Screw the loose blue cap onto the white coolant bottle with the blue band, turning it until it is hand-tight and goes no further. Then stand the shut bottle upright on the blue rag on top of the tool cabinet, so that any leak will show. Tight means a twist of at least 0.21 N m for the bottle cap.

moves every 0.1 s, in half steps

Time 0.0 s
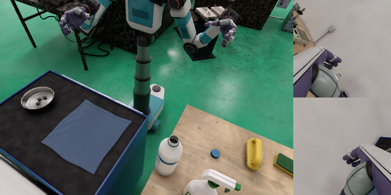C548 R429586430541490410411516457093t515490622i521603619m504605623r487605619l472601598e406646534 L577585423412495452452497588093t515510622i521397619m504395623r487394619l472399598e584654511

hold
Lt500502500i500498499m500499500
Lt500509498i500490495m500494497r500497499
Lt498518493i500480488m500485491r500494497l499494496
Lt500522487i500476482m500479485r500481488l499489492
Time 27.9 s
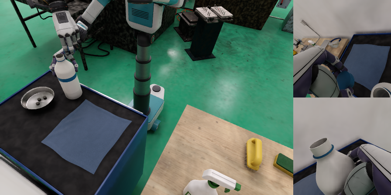C548 R410638410533550420408500462080t515500622i521597621m504593623r488591619l472592603e401642534 L426602404499600499454501589032t515478621i524432623m506431622r492471564l483469556e494554433

L429526528e427542548
L449522521e453540535
L476514509e478524517
Rt499531497r500497501
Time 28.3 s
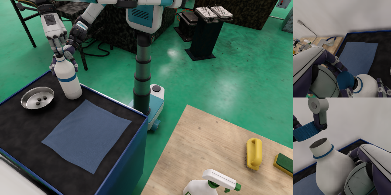C548 R410638410533550420408501462080t515500622i521597621m504593623r488591619l472592603e401642534 L411607409500600501454499589032t515478621i524432623m506431622r492471564l483469556e482561441

hold
Rr500495501
hold
L498502500
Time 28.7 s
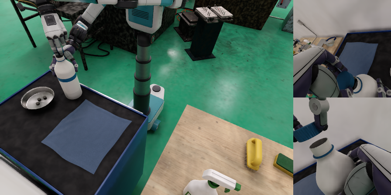C548 R410638410533550420408501462080t515500622i521597621m504594623r487591620l472592603e401642534 L411608409500600500454500589032t515478621i524432623m506431622r492471564l483469556e482561441

L496506502
L496508502
L498508500
L498508500
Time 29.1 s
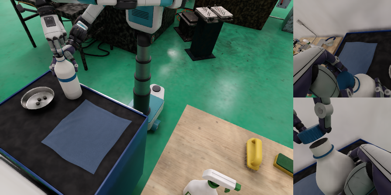C548 R410638410533550420407501462080t515500622i521597621m504594623r487591620l472592603e401642534 L411609409500600500454500589032t515478621i524432623m506431622r492471564l483469556e481562442

L496508500
L496508500
L498508502498500502500
L500508502
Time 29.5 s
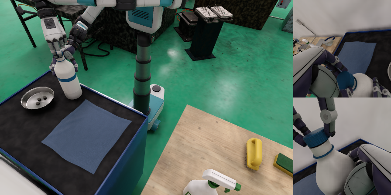C548 R410638410533550420408501462080t515500622i521597621m504594623r487591620l472592603e401642534 L410611410499600500454500589032t515478621i524432623m506431622r492471564l483469556e481563442

L502508500500500500500
L500510500
L500500500500500500500
hold
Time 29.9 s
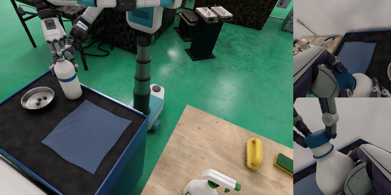C548 R410638410533550420408500462080t515500622i521597621m504594623r487591620l472592603e401642534 L410612409499600499454500589032t515478622i523432623m506431622r492471564l483469556e481564442

hold
hold
hold
hold
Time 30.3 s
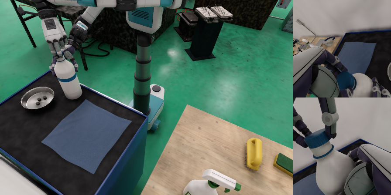C548 R410638410533550420408501462080t515500622i521597621m504594623r487591620l472592603e401642534 L410612409499600499454500589032t515479622i523432623m506431622r492471564l483469556e481564442

hold
L502498502m500512496
L502494502502500498500
Rt499531498i501490502 L502494500
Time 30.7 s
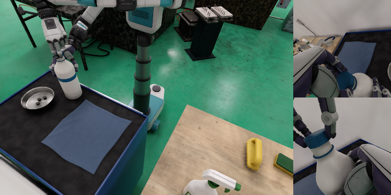C548 R410638410533550420408501462080t515500622i521597621m504594623r487591620l472592603e401642534 L410611410500600500454500589032t515478621i523432623m506431622r492471564l483469556e481564442

L506496500
hold
L504502498
L500506500t502476492
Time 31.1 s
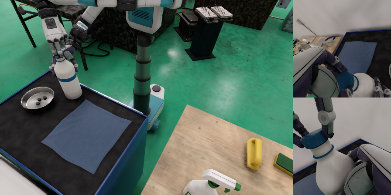C548 R410638410533550420408501462080t515500623i521597621m504594623r487591620l472592603e400642534 L411611409500600500454500589032t515478621i523432623m506431622r492471564l483469556e481563441

L500508500
L500508500
L500508500
L500506500
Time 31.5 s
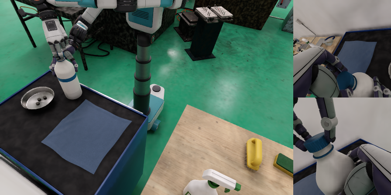C548 R410638410533550420408501462080t515500623i521597621m504594623r487591620l472592603e400642534 L411613409500600500454500589032t515478621i523432623m506431622r492471564l483469556e481565441

L502506500
L502506502
L502506502
L502508502
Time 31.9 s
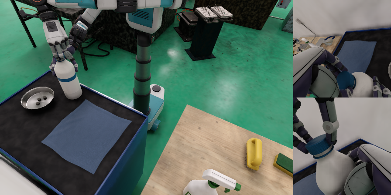C548 R410638410533550420408501462080t515500623i521597621m504594623r487591620l472592603e400642534 L411614409500600500454500589032t515478621i524432623m506431622r492471564l483469556e481565441

L500500500
L500498500
hold
hold
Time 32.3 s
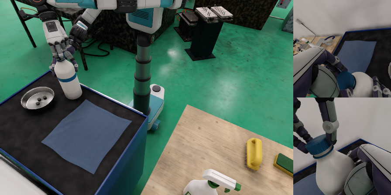C548 R410638410533550420408501462080t515500623i521597621m504594623r487591620l472592603e400642534 L411614409500600500454500589032t515478621i524432623m506431622r492471564l483469556e481565441

hold
hold
hold
L502500502500524500500t502472490i498515496m500514495
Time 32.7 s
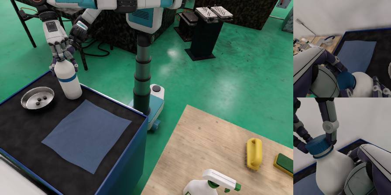C548 R410638410533550420408501462080t515500623i521597621m504594623r487591620l472592603e400642534 L411614409500600500454500589032t515478621i524432623m506431622r492471564l483469556e481565441

L500502502500564500500
L500502500502588500500
L500502502502592502500
L500502502502594502500
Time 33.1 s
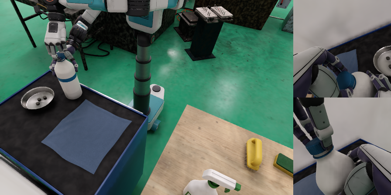C548 R410638410533550420408501462080t515500623i521597621m504593623r487591620l472592603e400642534 L410614409500600500511500599032t515478621i523432623m506431622r492471564l483469556e496563428

L500502502502594500500
L502502502502594500500
L502502504502594500500
L502502502502594502500
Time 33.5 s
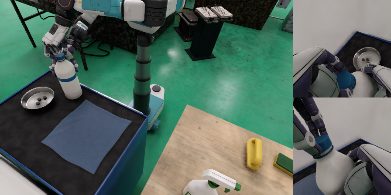C548 R410637411533550420408501462080t515500623i521597621m504593623r487591620l472592603e401642534 L410614410501600500567499574032t515478621i524432623m506431622r492471564l483469556e511567419

L502502502502594502500
L502504502502594500500
L500504500502594500500
L500504500502594500500
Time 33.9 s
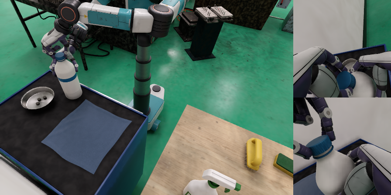C548 R410638411533550420407500462080t515500623i521597621m504593623r487591620l472592603e401642534 L411614410501600500600499502032t515478621i523432623m506431622r492471564l483469556e515576417

L502504500500594500500
L502504500500594500500
L502504500502594500500
L502504502502570500500
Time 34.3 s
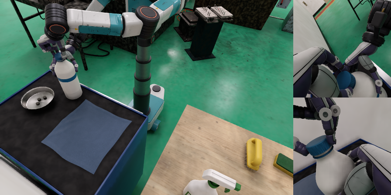C548 R410638410533550420407501462080t515500623i521597621m504593623r487591620l472592603e401642534 L411614410500600500582500443032t515478621i523432623m506431622r492471564l483469556e499579425

L502502502500530498500t501474492l500500501
Ri500491502m500488500 L502502500500506498500t501487497i499507499m500507498r500500499
Lt501500500i500499500m500499500r501500500l501500500
Lt501500500r501500500l501500500
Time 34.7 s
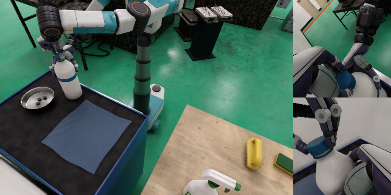C548 R410637410533550420407501462080t515500623i521598621m504594623r487591620l472592603e401642534 L411614410500600500567501426033t515479622i523432623m506431622r492471564l482469557e494578428

Lt500501500i500499500m500499500r499500500
L502502500i500499500r499500500
Lt500501500i500499500m500499500
Lt500504500i500494500m500494500r500500501l500500502
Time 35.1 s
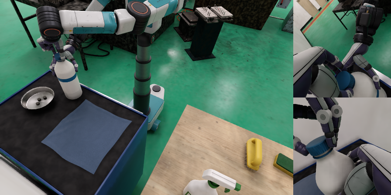C548 R410637410533550420407501462080t515500623i521598621m504593623r487591620l472592603e401642534 L411615410500600500567500426037t515481622i524430623m506429623r492471565l483469556e494578428

Lt500507500i500491500m500489500r500499506l500501505
Li500490500l500499507
L500494500l500500506
Lr499499503l500499507
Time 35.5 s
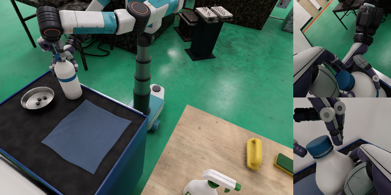C548 R410637410533550420407501462080t515500623i521598621m504593623r487591620l472592603e401642534 L411615410500600500568500426053t515487622i524420623m506418623r492471570l483469562e494578428

L500496502r499499503l500499505
L500498500500476500500r499499503l500498504
L500498498498438498500r500499503l500498504
L502498498500414500500r500499503l500499502
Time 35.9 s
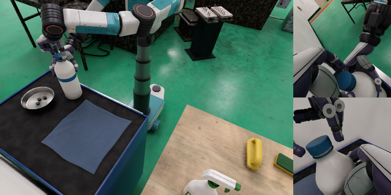C548 R410637410533550420408501462080t515500623i521598621m504593623r487591620l472592603e401642534 L411614410501600500582499443055t515487622i524418623m506418623r491469575l482468568e501580423

L502500502500408502500l500499502
L500500502500408502500r500500501
L498498502500408500500
L500498500502408500500
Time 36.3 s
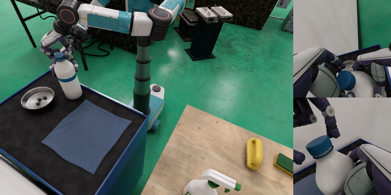C548 R410637410533550420408501462080t515500623i521598621m504593623r487591620l472592603e400642534 L411614410501600500599499510055t515487622i524418623m506418623r491468578l482467569e515577417

L500498500502408502500
L498500500500406502500
L498500500500406500500
L500500500500408498500
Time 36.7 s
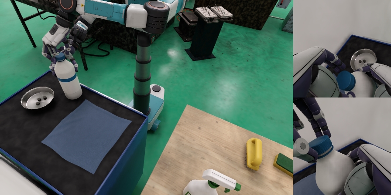C548 R410637410533550420408501462080t515500623i521598621m504593623r487591620l472592603e400642534 L410614410500600501569499573055t515487622i524418623m506418623r491468578l482467569e510572419

L500498498500408498500
L500498498498406498500
L502500500500406498500
Rt501531498i500492502r501495500 L502500502500408498500
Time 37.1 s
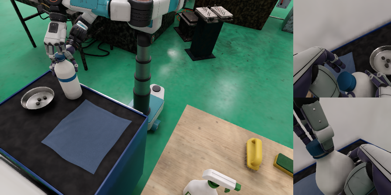C548 R410637411533550420408501462080t515500623i521598621m504593623r487591620l472592603e400642534 L410614409500600501505499600055t515487622i524418623m506418623r491468578l482467569e495570428

L502500502500408498500
L502500502500408498500
L502502504500438498500
hold
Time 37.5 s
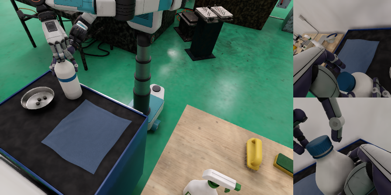C548 R410638411533550420408501462080t515500623i521598621m504593623r488591620l472592603e401642534 L410614409500600500449500586055t515487622i524418623m506418623r491468578l482467569e479572443

L504500500500496500500
hold
hold
L502502502
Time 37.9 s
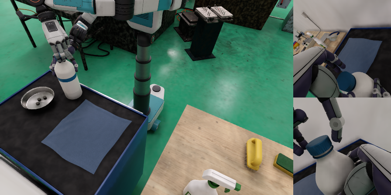C548 R410638411533550420408501462080t515500623i521598621m505593623r488591620l472592603e400642534 L411614409500600500445500583055t515487622i524418623m506418623r491468578l482467569e478572443

L502506500i500502500m500501500l501500501
Lt500497500i500505500m500504500
Lt500493500i500508500m500507500
Lt500490500i500510500m500510500l500500501
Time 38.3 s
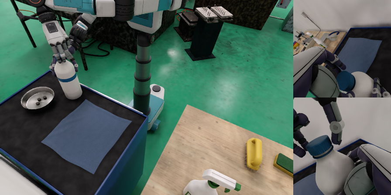C548 R410638411533550420408501462080t515500623i521598621m505593623r488591620l472592603e400642534 L411615409500600500445500584048t515485622i524423623m506421623r491468578l482467570e478572443

L502500500t500491500i500511500m500511500
Lt500493500i500511500m500511500
Lt500503500i500502500m500505500
Lt501490497i499505498m500503498r500501497l501501498
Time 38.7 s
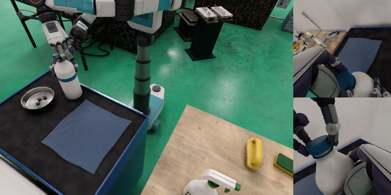C548 R410638411533550420408501462080t515500623i521598621m505593623r488591620l472592603e400642534 L411615409500600500445500584034t515480622i524431624m506431623r491468578l482468570e479572443

L500502502t502477493i498510497m500508496r500501496l501501496
L500502502t503471490i498514496m500511495r500501496l502501496
Lr500501496l502500496
Rr500494501 L502502500t504470490i498519496m499516495r500501496l502500496
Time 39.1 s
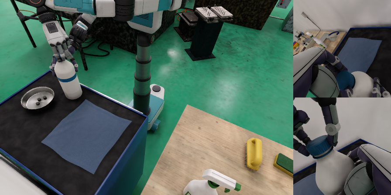C548 R410638411533550420408501462080t515500623i521598621m505593623r488591620l472592603e400642534 L411615409500600500445500584032t515478621i524431623m506431622r492470574l483469565e479573443

Lr500501496l501501496
Lr500501496l501501496
Rr500496500 L500502500502502500500m500515494r500501496l500501496
L500502500502528500500t503469489i497517495r500501496
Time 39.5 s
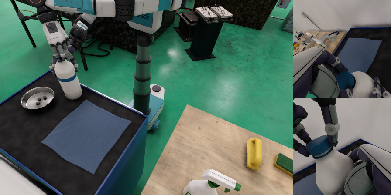C548 R410638411533550420408500462080t515500623i521598621m504593623r487591620l472592603e400642534 L411615409500600500446500584031t515479622i525433623m505433623r492471570l484470560e479573442

L500502500500560500500r500501496l500500498
Rr501495500 L500504500500576500500r500500496
L500502502502580500500
L500502502502582500500
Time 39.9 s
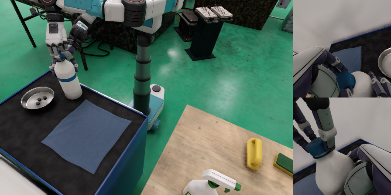C548 R410638411533550420408500462080t515500623i521598621m504593623r488591620l472592603e400642534 L411615409500600500495500600031t516479622i524433623m505433622r492472566l483470558e492573430

L500502502502582500500t503470489r500500497l500499499
Rt500531498r500494501 L500502502502582500500
L500502502500582502500
L500502504500582502500
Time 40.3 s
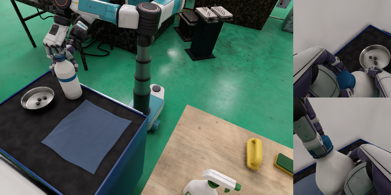C548 R410638411533550420408500462080t515500623i521598621m504593623r487591620l472592603e401642534 L410615409501600500554500584031t516479622i524432623m505433622r492472564l483469556e506576421

Rr500495500 L500504504502580500500
L500502502502562500500
L500502502502540502500
L500504504502530502500t500470489i497518495l501500501
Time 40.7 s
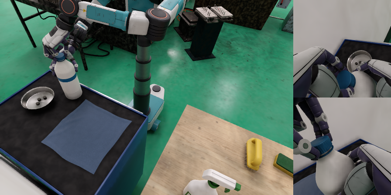C548 R410638411533550420407500462080t515500623i521598621m504593623r487591620l472592603e400642534 L410615409500600500586500551031t518478621i524432623m505433622r492472564l483469556e513579418

L502502504500528500500
L500502504500528500500
L500504502502528500500t497471490i498519495m501514495
L502504502502522500500
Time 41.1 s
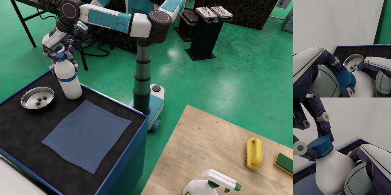C548 R410637411533550420407500462080t515500623i521598621m504593623r487591620l472592603e401642534 L410615410500600500595500532031t519478621i523432623m505433622r492472564l483469556e515581417

L502502504500514500500
L502504504500512498500
L500504502500512498500t495471490
L500504502502510500500
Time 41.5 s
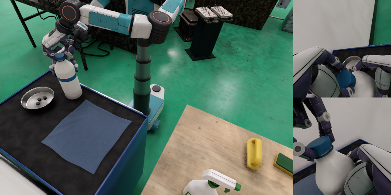C548 R410637411533550420407500463080t515500623i521598621m504593623r487591620l472592603e401642534 L410615410500600500597500524031t519478621i523432623m505433622r492472564l483469556e515582417

L502502504502510500500
L502504504500510498500
Rt499531498i501492502m499488500r501494500 L502504504500512498500t494471489
R500500500500500500500 L500500500500500500500
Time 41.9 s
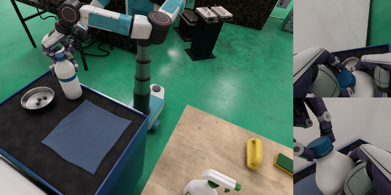C548 R410637411532550420407500463080t515500623i520598621m504593623r487590620l472592603e401642534 L410615410500600500599500517031t519478621i523432623m505433622r492472564l483469556e515582417

hold
Rt498531497r501496501 Lt493471489
hold
Rr501494501
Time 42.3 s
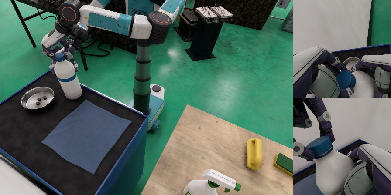C548 R410638411532550419407500463080t515500623i521598621m504593623r487591620l472592603e401642534 L410615410500600500598500520031t518478621i524432623m506433623r492472564l483469556e515582417

Rr501495500 Lt496473491i498518496m500513495
Lt496486497i499509499m500506498
Lt499500500i500500499m500499500r500499500l501500500
Lt500501500i500499500r500500501l500500501
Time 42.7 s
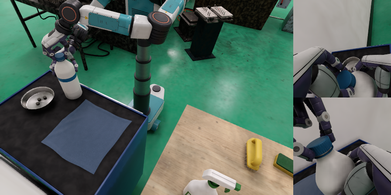C548 R410638411532550419407500463080t515500623i521598621m504593623r488591620l472592603e401642534 L410615410500600500598500520032t518479622i524431624m505433623r492472564l483469556e515582417

Lr500500499l499500500
Lt499500500i500499500m500499500r500500499l499500500
Lt499501500m500498500l501500500
Lt499505500i500495500m500494500r500500501l501500502
Lt498508500i500491500m501488500r499499507l500500505
